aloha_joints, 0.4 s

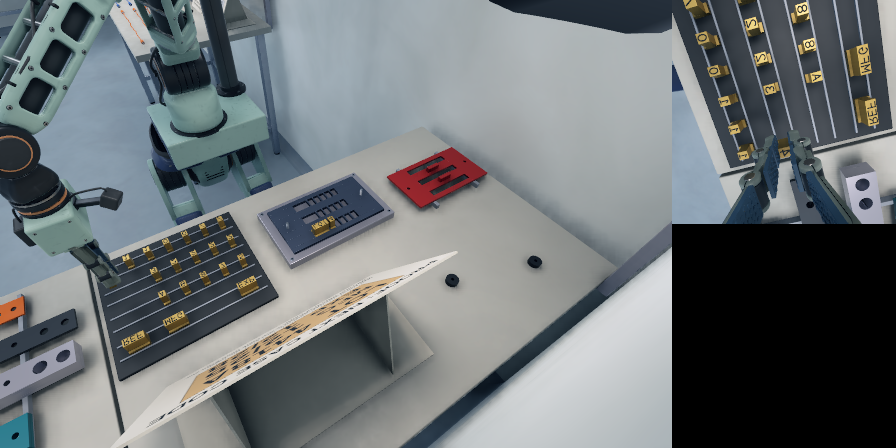R joints 1 33 -49 103 29 57 28, 407 -299 77, 1 0 -100, 100 0 1, 13. Torso joints 313. Base. Camera 920 -140 618, -54 36 -76, 54 84 1
[0.026, 0.573, -0.851, 1.799, 0.509, 0.995, 0.486, 0.10, 0.313, 0.000, 0.000, 0.000]

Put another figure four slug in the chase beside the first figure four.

[-0.233, 0.481, -0.919, 1.905, 0.459, 0.977, 0.672, 0.08, 0.313, 0.000, 0.000, 0.000]
